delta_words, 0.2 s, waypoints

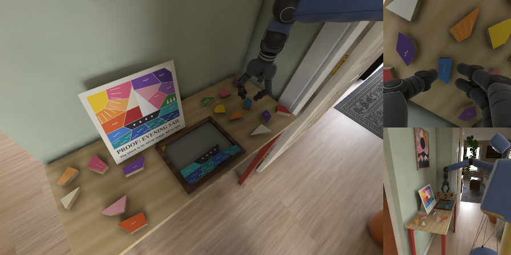R 297 554 613, 0 100 0, -94 0 35, 30, tips 0 -27 177, 15 26 178, -15 26 178. Base. Camera 629, 5 80 60, 100 -7 0

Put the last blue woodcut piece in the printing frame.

R right 6 down 14 away 6 cw 4 open 1i500500500m500500500 B500500500
